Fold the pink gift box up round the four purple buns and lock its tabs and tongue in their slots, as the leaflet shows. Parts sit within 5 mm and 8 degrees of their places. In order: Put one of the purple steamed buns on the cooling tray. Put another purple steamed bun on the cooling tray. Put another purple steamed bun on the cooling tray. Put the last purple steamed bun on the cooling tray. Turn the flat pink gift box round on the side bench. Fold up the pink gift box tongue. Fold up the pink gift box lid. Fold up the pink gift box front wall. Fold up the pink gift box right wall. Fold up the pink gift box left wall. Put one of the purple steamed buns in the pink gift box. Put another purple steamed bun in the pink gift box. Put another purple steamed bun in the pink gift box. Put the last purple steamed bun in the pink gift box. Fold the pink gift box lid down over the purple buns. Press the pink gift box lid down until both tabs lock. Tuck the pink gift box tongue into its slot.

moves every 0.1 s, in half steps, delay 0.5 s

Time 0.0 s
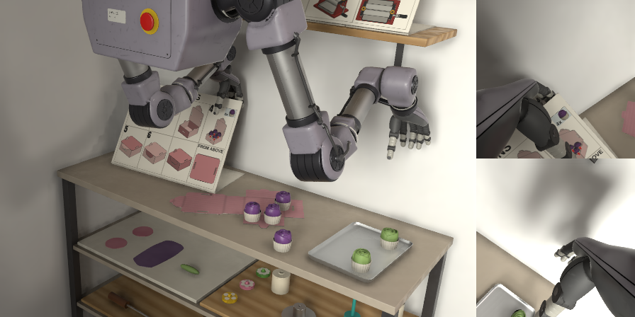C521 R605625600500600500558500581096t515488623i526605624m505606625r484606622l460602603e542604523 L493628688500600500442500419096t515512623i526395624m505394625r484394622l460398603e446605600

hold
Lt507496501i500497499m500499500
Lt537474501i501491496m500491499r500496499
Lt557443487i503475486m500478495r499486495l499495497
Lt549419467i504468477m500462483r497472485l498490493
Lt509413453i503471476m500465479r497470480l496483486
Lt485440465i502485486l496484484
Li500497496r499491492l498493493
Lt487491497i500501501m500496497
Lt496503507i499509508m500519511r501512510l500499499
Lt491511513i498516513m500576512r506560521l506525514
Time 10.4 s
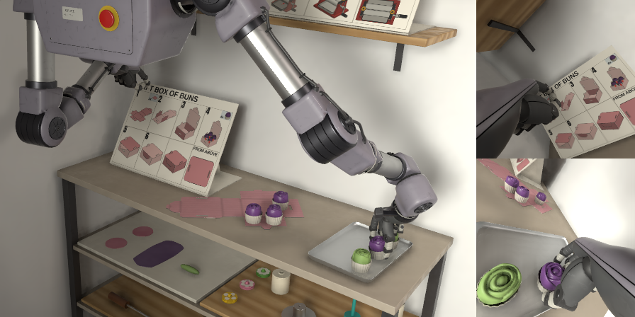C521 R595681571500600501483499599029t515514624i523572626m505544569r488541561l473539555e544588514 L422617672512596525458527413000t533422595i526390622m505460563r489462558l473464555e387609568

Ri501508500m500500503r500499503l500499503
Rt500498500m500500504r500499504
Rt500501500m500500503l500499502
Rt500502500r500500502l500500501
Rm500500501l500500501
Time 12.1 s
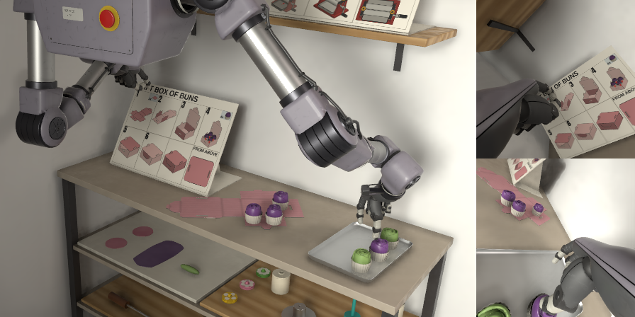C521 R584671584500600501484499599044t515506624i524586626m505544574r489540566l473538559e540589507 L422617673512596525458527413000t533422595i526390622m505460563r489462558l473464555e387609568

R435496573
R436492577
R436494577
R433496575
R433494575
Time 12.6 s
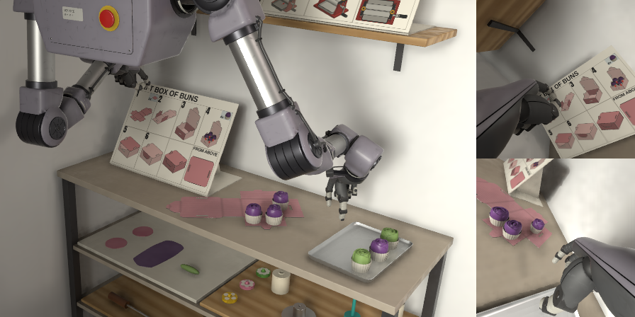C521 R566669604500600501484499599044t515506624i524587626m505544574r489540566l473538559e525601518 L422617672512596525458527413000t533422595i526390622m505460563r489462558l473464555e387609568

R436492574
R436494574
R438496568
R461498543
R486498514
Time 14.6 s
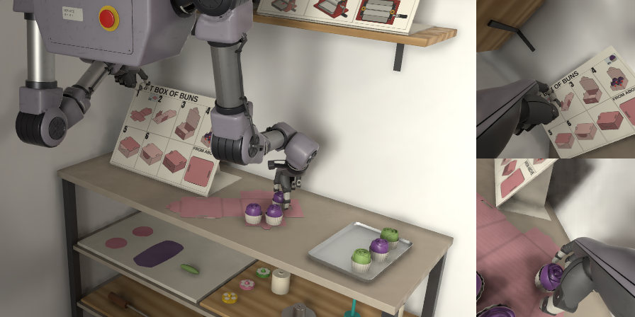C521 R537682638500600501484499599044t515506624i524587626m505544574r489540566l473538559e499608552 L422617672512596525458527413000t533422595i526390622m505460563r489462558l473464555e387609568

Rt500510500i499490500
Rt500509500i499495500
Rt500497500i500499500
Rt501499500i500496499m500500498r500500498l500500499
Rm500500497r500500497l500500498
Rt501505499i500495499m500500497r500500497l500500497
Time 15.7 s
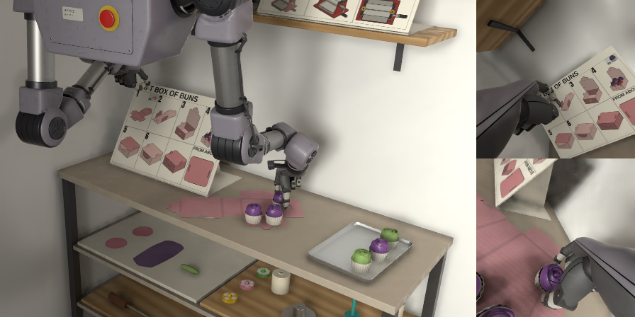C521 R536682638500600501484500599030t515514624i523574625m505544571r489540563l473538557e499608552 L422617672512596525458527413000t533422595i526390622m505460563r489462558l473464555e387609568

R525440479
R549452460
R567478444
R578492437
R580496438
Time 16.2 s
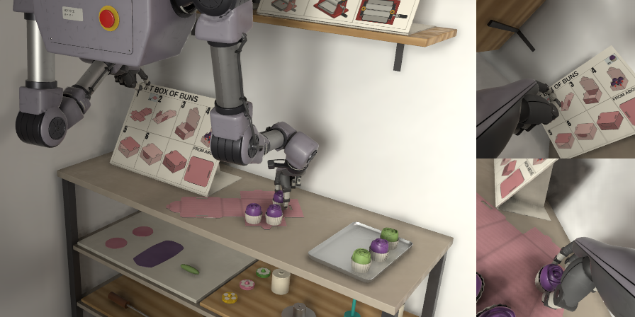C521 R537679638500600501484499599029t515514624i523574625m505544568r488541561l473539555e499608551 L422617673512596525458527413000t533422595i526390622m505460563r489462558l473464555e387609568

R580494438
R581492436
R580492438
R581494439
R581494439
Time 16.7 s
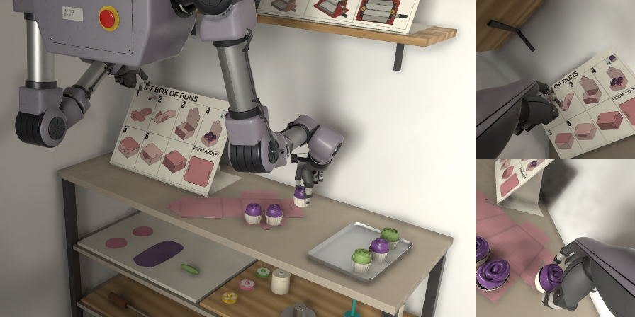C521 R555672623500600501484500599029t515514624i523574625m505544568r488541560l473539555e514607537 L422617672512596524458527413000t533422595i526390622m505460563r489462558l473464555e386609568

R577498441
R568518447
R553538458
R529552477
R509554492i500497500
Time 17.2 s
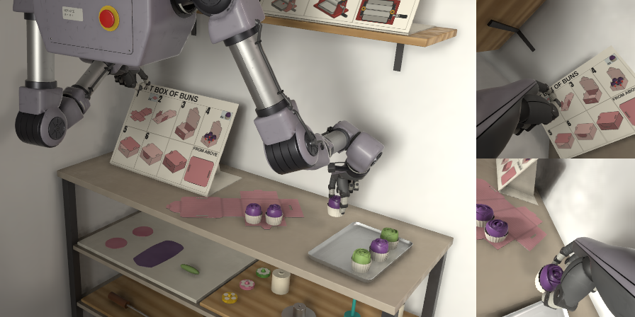C521 R577670606500600501484499599029t515514624i523574625m505544568r488541560l473539555e532599525 L422617672512596524458527413000t533422595i526390622m505460563r489462558l473464555e386609568

R500534500t500501500i500499500
R497514500t500499500i500501500
hold
Rt500499500i500501500
R500500500t500498500i500501500
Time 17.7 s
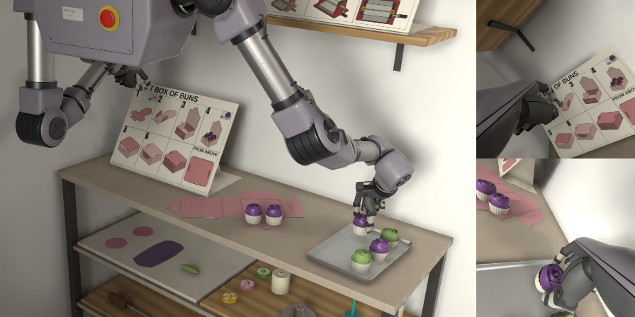C521 R588680597500600501484499599029t515514624i523574625m505544568r488541560l473539555e538595529 L422617672512596525458527413000t533422595i526390622m505460563r489462558l473464555e387609568

Rt500497500i500503500
Rt500496500i500506500m500500502r500500502l500500501
Rt500498500i500506500m500500504r500499504l500499503
Rm500500504r500499504
Rm500500503r500499503l500499502
Rm500500502r500500502l500500501
Rl500500501
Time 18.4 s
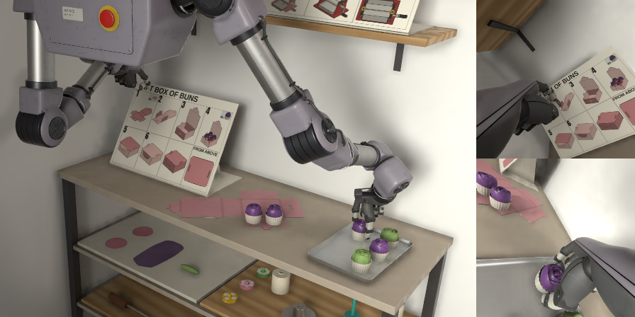C521 R588681597500600501484499599034t514511624i523577625m505544568r488541560l473539555e538596530 L422617672512596525458527413000t533422595i526390622m505460563r489462558l473464555e387609568

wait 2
R490462503t500497500i500504500
R475428506t501496500i501505500
R442442513
R413476523
R396490532
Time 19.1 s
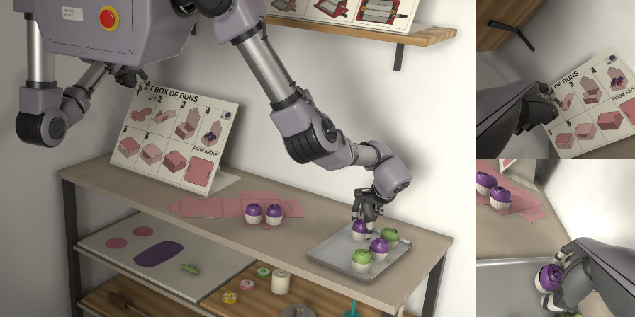C521 R588681597500600501484499599038t514510624i524582625m505544574r489540566l473538559e538596530 L422617672512596525458527413000t533422595i526390622m505460563r489462558l473464555e387609568

R400492533
R397492533
R394492534
R396492532
R400492533
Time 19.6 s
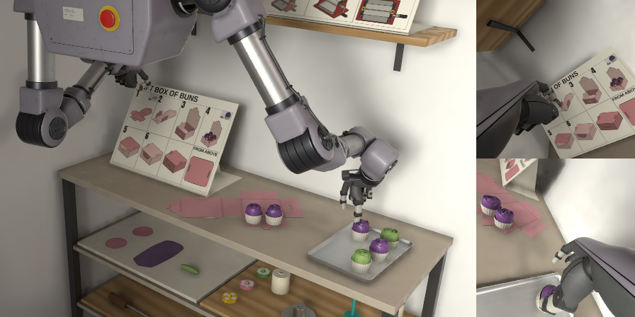C521 R574670601500600500484500599044t515506624i524587625m505544574r489540566l473538559e529599518 L422617672512596525458527413000t533422595i526390622m505460563r489462558l473464555e387609568

R401492531
R408494529
R445496518
R482498506
hold
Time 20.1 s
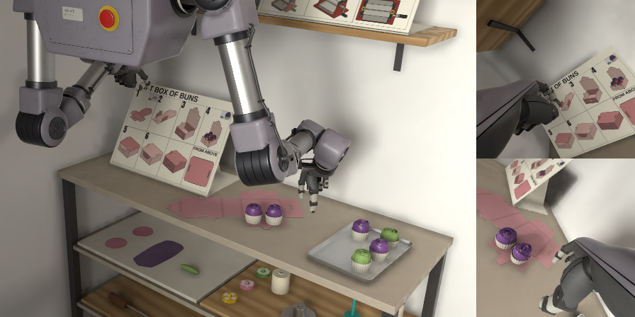C521 R546668610500600501484500599044t515506624i524587625m505544574r489540566l473538559e505608521 L422617672512596525458527413000t533422595i526390622m505460563r489462558l473464555e387609568

hold
hold
hold
R500536500
R499568502
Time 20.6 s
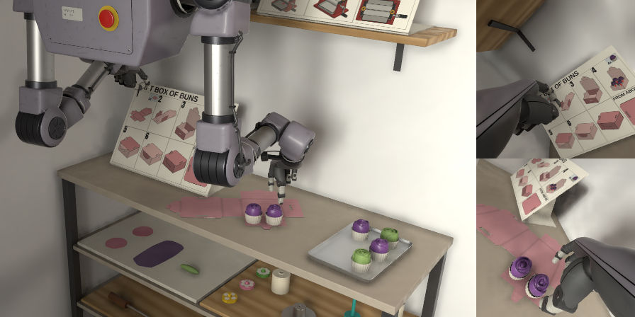C521 R531667615500600501484500599044t515506624i524587625m505544574r489540566l473538559e492610525 L422617673512596525458527413000t533422595i526390622m505460563r489462558l473464555e387609568

R499570502
R500552500
R500530497
hold
hold
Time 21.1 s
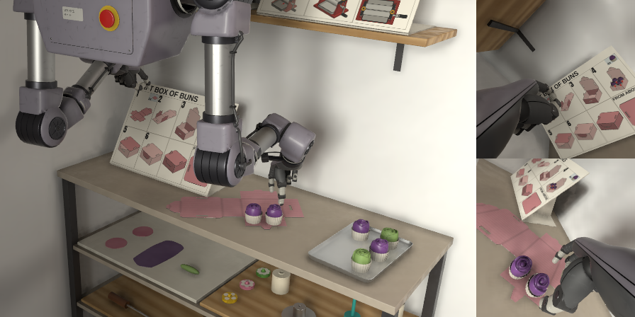C521 R530672615500600500484500599044t515506624i524587625m505544574r489540566l473538559e492610527 L422617672512596525458527413000t533422595i526390622m505460563r489462558l473464555e387609568

Rt500502500i500497500
Rt500505500i500494500
Rt499509500i499491500
Rt500510500i499490500
Rt500510500i499489500
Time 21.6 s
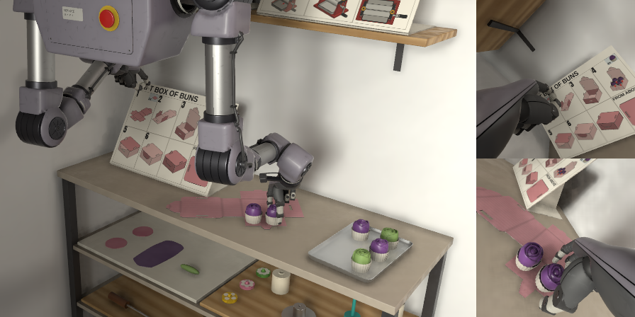C521 R530681615500600500484500599044t515506624i524587625m505544574r489540566l473538559e493610528 L422617672512596525458527413000t533422595i526390622m505460563r489462558l473464555e387609568

Rt500508500i499495500
Rt500498500i500498500
Rt501500499i500497499m500500498r500500498l500500498
Rt501503499i500493499m500500497r500500497
Ri500495499m500500497r500500497l500500497
Rt500505500m500500497r500500497
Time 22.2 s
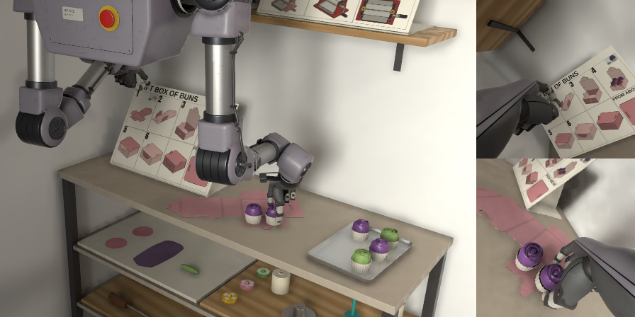C521 R530681615500600501484499599029t515516625i523576626m505544574r489540566l473538559e493610528 L422617672512596525458527413000t533422595i526390622m505460563r489462558l473464555e387609568

Rr500501498l500501498
Rm500500498
R503494500
R512466492
R526440477
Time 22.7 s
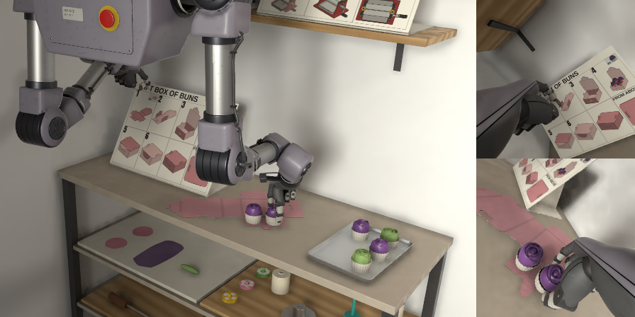C521 R530681615500600500484500599029t515514624i523574625m505544571r489540563l473538556e493610528 L422617672512596525458527413000t533422595i526390622m505460563r489462558l473464555e387609568

R551452458
R573480446
R588492440
R589492443
R589492443
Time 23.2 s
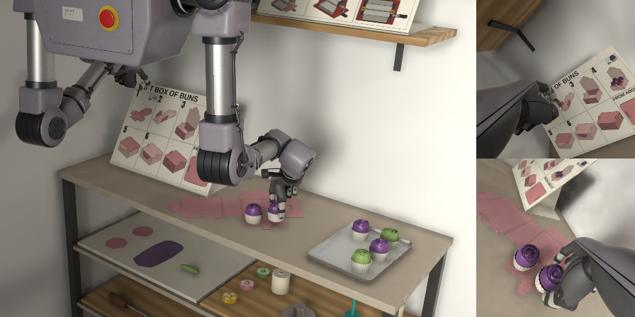C521 R533674612500600501484499599029t515515624i523574625m505544568r488541561l473539555e495609524 L422617673512596525458527413000t533422595i526390622m505460563r489462558l473464555e386609568

R587492444
R587494444
R586498443
R578516447
R566536455
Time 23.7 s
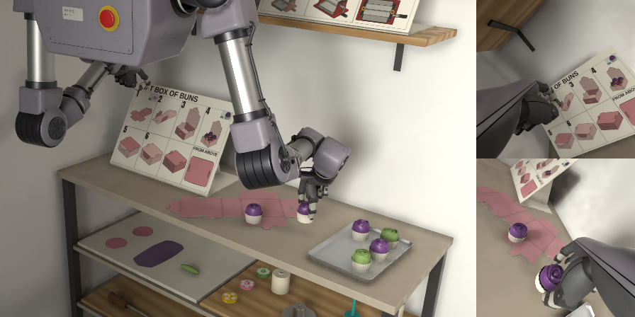C521 R555671597500600500484500599029t515515624i523574625m505544568r488541561l473539555e518601509 L422617672512596524458527413000t533422595i526390622m505460563r489462558l473464555e386609568

R537552476
R512554492t501503500i500497500
R497538500t500501500i500499500
Rt500499500i500501500
hold
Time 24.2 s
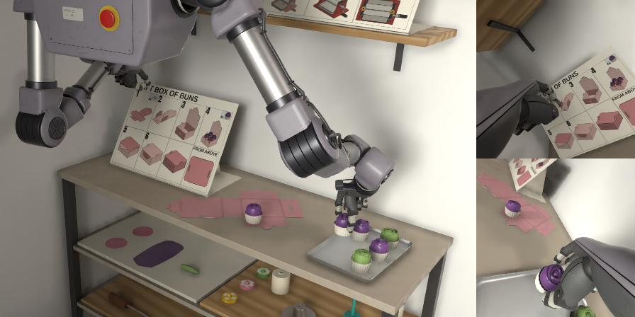C521 R575672584500600501484499599029t515515624i523574625m505544568r488541561l473539555e534591503 L422617672512596524458527413000t533422595i526390622m505460563r489462558l473464555e386609568

Rt500499500i500501500
Rt500499500i500501500
Rt500497500i500503500
Rt500495500i500506500m500500502r500500502l500500501
Rt500497500m500500504r500499503l500499503
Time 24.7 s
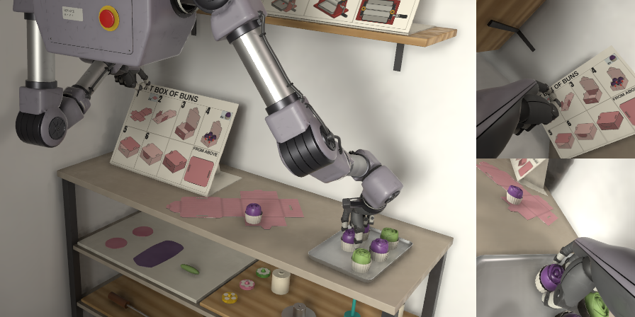C521 R578681582500600501484499599031t515514624i523576625m505544568r488541561l473539555e534594509 L422617672512596525458527413000t533422595i526390622m505460563r489462558l473464555e387609568

Rm500500504r500499504l500499503
Rm500500503l500499503
Ri500501500m500500502
Rr500500501l500500501
hold
hold
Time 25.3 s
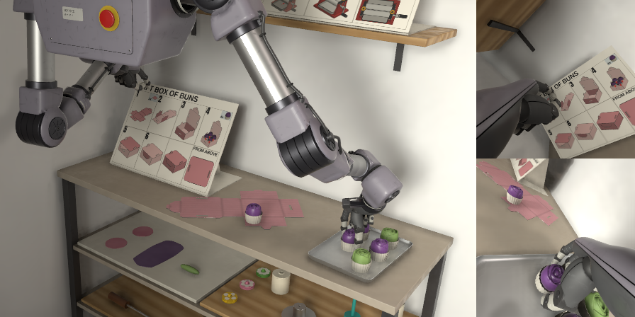C521 R578681582500600501484499599037t514510624i524581625m505544570r489541563l473538556e534594509 L422617672512596525458527413000t533422595i526390622m505460563r489462558l473464555e387609568

R492460504500498500500t500497500i500504500
R476426511500496500500
R449442526500494500500
R422474543500490500500t501498500
R405492552500488500500i500501500
R408496552500490500500
R409496550500490500500
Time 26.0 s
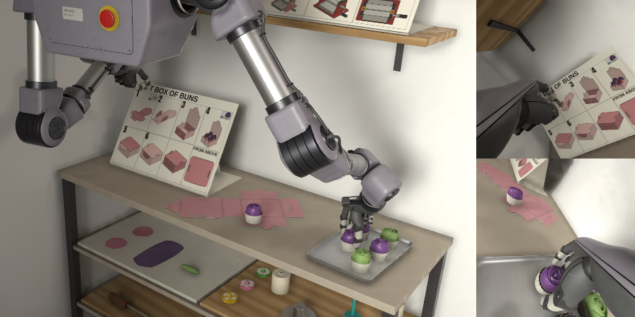C521 R577676583500600501483500599041t514508624i524584626m505544574r489540566l473537559e535591504 L422617673512596525458527413000t533422595i526390622m505460563r489462558l473464555e386609568

R408494549500488500500
R405492552500488503500
R406492551499490502500
R405492552500488500500
R406494548500488500500
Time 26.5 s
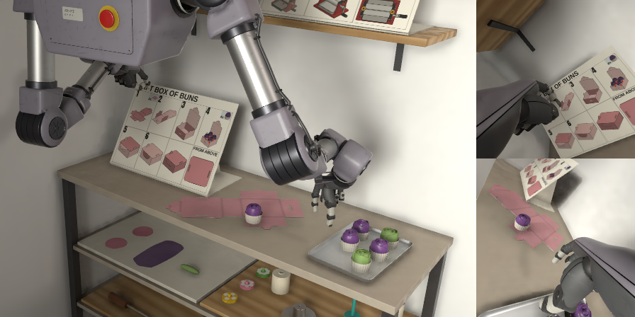C521 R558670593501600500476500597044t515506624i524587625m505544574r489540566l473537559e523598505 L422617672512596525458527413000t533422595i526390622m505460563r489462558l473464555e387609568

R408492549500488500500
R413492549500490500500
R445496531
R483500509499498502500
R501500498
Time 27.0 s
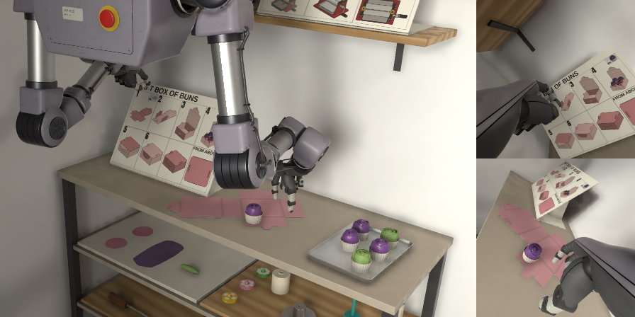C521 R532668607500600501465500594044t515506624i524587625m505544574r489540566l473537559e500608518 L422617673512596525458527413000t533422595i526390622m505460563r489462558l473464555e387609568

hold
hold
hold
R503536500
R503572500
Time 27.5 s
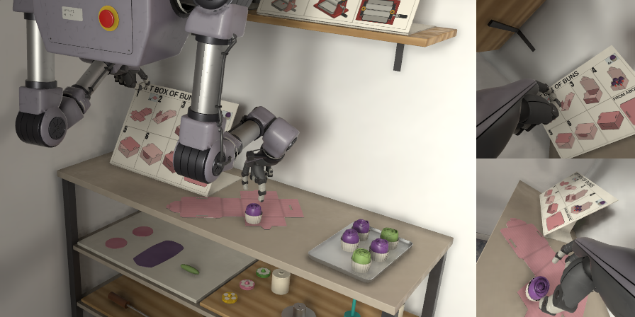C521 R515666616500600500459500591044t515506624i524587625m505544574r489540566l473537559e482610530 L422617672512596525458527413000t533422595i526390622m505460563r489462558l473464555e387609568

R503572500
R503554500501500498500
R501530498
R500510500
hold
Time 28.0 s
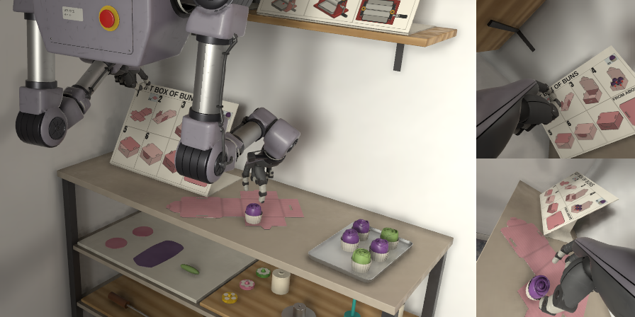C521 R515670616500600500459500591044t515506624i524587625m505544574r489540566l473537559e483610530 L422617672512596525458527413000t533422595i526390622m505460563r489462558l473464555e387609568

Rt500501500i500498500
Rt500504500i500494500
Rt500508500i499491500
Rt500510500i499490500
Rt500510500i499489500
